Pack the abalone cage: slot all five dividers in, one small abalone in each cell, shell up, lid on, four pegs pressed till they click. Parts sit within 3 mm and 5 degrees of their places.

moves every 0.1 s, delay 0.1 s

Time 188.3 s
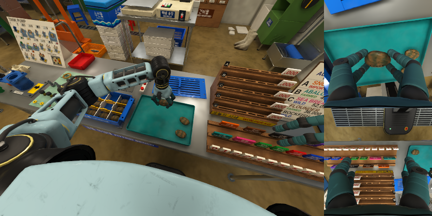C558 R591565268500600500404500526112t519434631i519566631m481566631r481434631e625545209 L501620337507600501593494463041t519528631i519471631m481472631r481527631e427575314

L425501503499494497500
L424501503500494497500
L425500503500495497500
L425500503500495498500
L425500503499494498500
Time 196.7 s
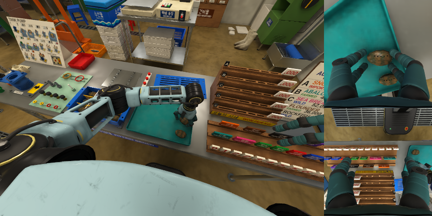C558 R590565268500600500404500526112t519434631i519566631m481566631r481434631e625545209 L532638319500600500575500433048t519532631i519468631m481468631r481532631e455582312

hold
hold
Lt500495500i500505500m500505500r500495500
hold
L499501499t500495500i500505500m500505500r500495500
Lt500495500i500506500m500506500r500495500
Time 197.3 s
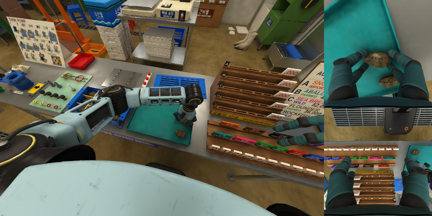C558 R591565268500600500404500526112t519434631i519566631m481566631r481434631e625545209 L532638319500600500575500433041t519528631i519471631m481470632r481529631e455582312

Lt500499499i500503499m500503499r500498499
Li500503499m500503499r500497499
L499500499
L499492499t500499500
L499482499
L497466500
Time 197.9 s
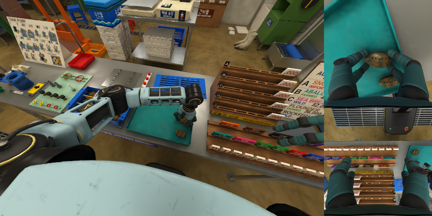C558 R590565268500600500404500526112t519434631i519566631m481566631r481434631e625545209 L532637319500600500575500434039t519527630i519472631m481471631r481528631e455581312

L492456501500499500500e496487507
L477457506500497500500e482488508
L460464512500496500500e466491507
L444477518499495500500
L434488521499494501500
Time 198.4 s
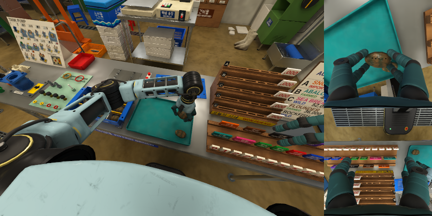C558 R590565268500600500404500526112t519434631i519566631m481566631r481434631e625545209 L524622322501600501577500436039t519527631i519472631m481472631r481528631e445577315

L430496522499493501500
L429499522500493501500
L429500522500493501500
L429501522500493501500
L429501523499493501500
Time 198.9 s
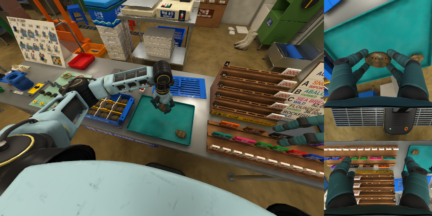C558 R591565268500600500404500526112t519434631i519566631m481566631r481434631e625545209 L497620331501600500582499443039t519527631i519472631m481472631r481528631e420575311

L429501523499493501500
L429500522500494501500
L429500522500494501500
L430499522500493501500
L430500522500493501500
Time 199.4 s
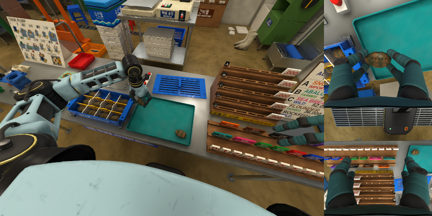C558 R591565268500600500404500526112t519434631i519566631m481566631r481434631e626545209 L468620341501600500587499451039t519527631i519472631m481472631r481528631e399568301

L430500522500493501500
L430500522501493500500
L430499522501493500500
L430500522500493500500
L431499522500494501500
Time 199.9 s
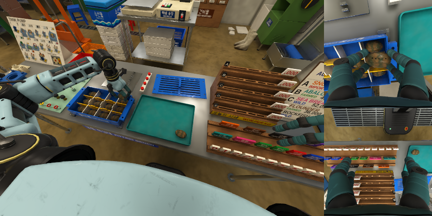C558 R591565268500600500404500526112t519434631i519566631m481566631r481434631e626545209 L439620351501600500592499460039t519527631i519472631m481472631r481528631e389561291

L431500522500494501500
L434501521501494501500
L438503519501494501500
L451512514501495501500
L467522509
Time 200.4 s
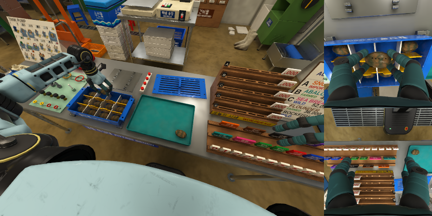C558 R591565268500600500404500526112t519434631i519566631m481566631r481434631e626545209 L415621360501600499595499468039t519527631i519472631m481472631r481528631e386559288

L482526505
L493525502
L498517499
hold
hold
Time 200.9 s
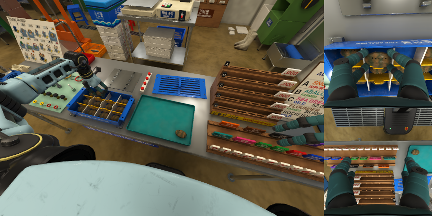C558 R591565268500600500404500526112t519434631i519566631m481566631r481434631e626545209 L406630363500600500595500470039t519527631i519472631m481472631r481528631e387561289

hold
hold
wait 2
L501500499500499500500
L502500499
hold
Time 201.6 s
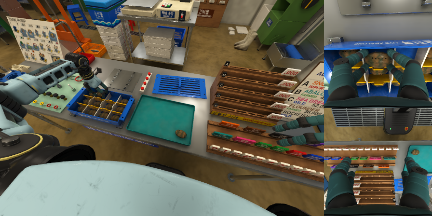C558 R591565268500600500404500526112t519434631i519566631m481566631r481434631e626545209 L406630363500600500596500470039t519527631i519472631m481472631r481528631e387561289

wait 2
Li500502500r500498500
Li500501500m500501500r500499500
Lt500501500i500499500m500499500r500501500
Lt500504500i500496500m500496500r500503500
Lt500506500i500494500m500494500r500505500
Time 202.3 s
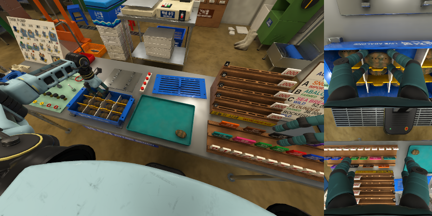C558 R591565268500600500404500526112t519434631i519566631m481566631r481434631e626545209 L406630363500600500596500471041t519528631i519470631m481471631r481530631e387561289

Lt500517500i500484500m500484500r500517500
Lt500516500i500485500m500485500r500515500
Lt500512500
hold
Li500498500
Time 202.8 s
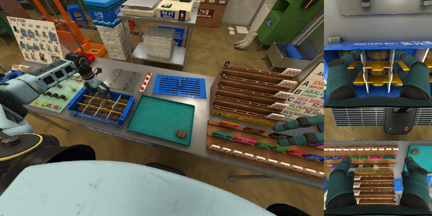C558 R591565268500600500404500526112t519434631i519566631m481566631r481434631e626545209 L406630363500600500596500471074t519545631i519455631m481456631r481545631e387561289

L500498498
L500491498
L502482497t500493500i500506500m500507500r500494500
L511475493500501500500t500487500i500512500m500513500r500488500
L523472487t500487500i500512500r500488500
L539479479t500498500i500503500m500503500r500497500
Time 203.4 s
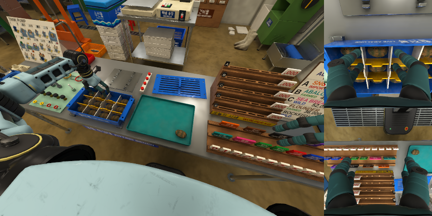C558 R591565268500600500404500526112t519434631i519566631m481566631r481434631e626545209 L408624362500600500595500470060t519537631i519461631m481462631r481539631e386559287

L552489472500501500500t500498500i500503500m500503500r500497500
L560497467i500502500m500502500r500498500
L563501465499502499500t500497500i500503500m500503500r500497500
L564502464499502499500
L565502464499502499500t500498500i500503500m500503500r500497500
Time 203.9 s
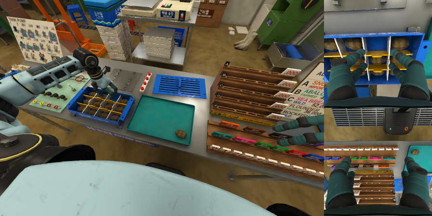C558 R591565268500600500404500526112t519434631i519566631m481566631r481434631e626545209 L430621350499600501595501469051t519533631i519466631m481467631r481534631e386559287

L565501464500502499500m500503500r500497500
L565501465500502499500t499500500i500501500m500501500r500499500
L564502465m500499500
L564502465499502499500m500499500e528521527
L564502465e533522529
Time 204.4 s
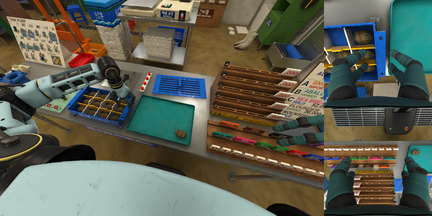C558 R591565268500600500404500526112t519434631i519566631m481566631r481434631e626545209 L456621336499600501594501466048t518532631i519468631m481469631r481532631e393566295

L564501465500502499500t501500500e538522530
L564501465500502499500
L564501465
L563501465500502500500
L563501465500502500500
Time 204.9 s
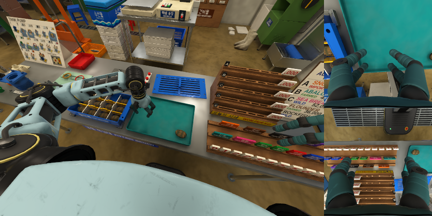C558 R591565268500600500404500526112t519434631i519566631m481566631r481434631e626545209 L483622322500600500593500464048t519532631i519468631m481468631r481532631e410576306

L563501465500502499500
L564502465500502499500e563507520
L563502465500502499500e564502516
L562502466e564497513
L556504468500502499500e559494509
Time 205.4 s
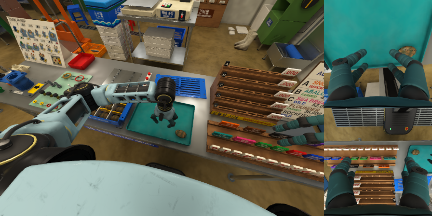C558 R591565268500600500404500526112t519434631i519566631m481566631r481434631e625545209 L509623308499600500592501461048t519532631i519468631m481468631r481532631e437579314

L548508473e550495504
L533513481
L519516489
L508513495
hold
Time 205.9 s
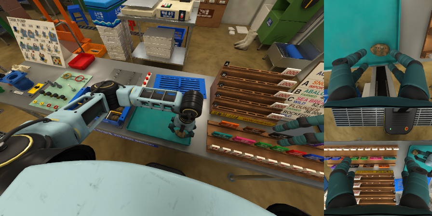C558 R590565268500600500404500526112t519434631i519566631m481566631r481434631e625545209 L525627299499600500592501460048t519532631i519468631m481468631r481532631e451579314

hold
hold
hold
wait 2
L498500499
L497500500
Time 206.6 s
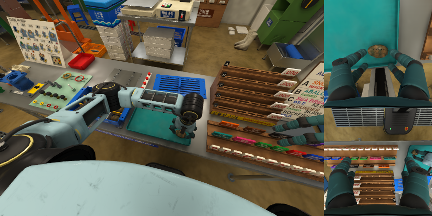C558 R591565268500600500404500526112t519434631i519566631m481566631r481434631e625545209 L525628299500600500592500460048t519532631i519468631m481468631r481532631e451579314

hold
hold
hold
hold
L499507500500502500500
L499513501500503500500
